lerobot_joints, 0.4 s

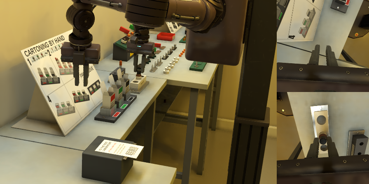R joints 112 62 -128 123 -69 -2 57, 379 -266 83, 0 0 -100, 100 1 0, 20. L joints 120 74 -116 118 -81 14 57, 411 298 185, 4 -17 -98, -97 -23 0, 15. Torso joints 783. Base. Camera -101 1540 612, 24 -92 -32, -96 -27 6
{"right_j1.pos": 112.2, "right_j2.pos": 62.0, "right_j3.pos": -128.3, "right_j4.pos": 123.1, "right_j5.pos": -68.7, "right_j6.pos": -1.5, "right_j7.pos": 57.1, "right_grip.pos": 18, "left_j1.pos": 120.4, "left_j2.pos": 74.4, "left_j3.pos": -115.8, "left_j4.pos": 118.4, "left_j5.pos": -80.9, "left_j6.pos": 14.1, "left_j7.pos": 56.9, "left_grip.pos": 14, "t1.pos": 782.8, "forward.pos": 0.0, "left.pos": 0.0, "turn_left.pos": 0.0}

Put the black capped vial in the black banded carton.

{"right_j1.pos": 113.9, "right_j2.pos": 62.7, "right_j3.pos": -127.2, "right_j4.pos": 124.1, "right_j5.pos": -70.7, "right_j6.pos": 0.0, "right_j7.pos": 57.6, "right_grip.pos": 11, "left_j1.pos": 120.4, "left_j2.pos": 74.5, "left_j3.pos": -115.8, "left_j4.pos": 118.5, "left_j5.pos": -80.9, "left_j6.pos": 14.1, "left_j7.pos": 56.9, "left_grip.pos": 14, "t1.pos": 782.9, "forward.pos": 0.0, "left.pos": -0.1, "turn_left.pos": 0.0}
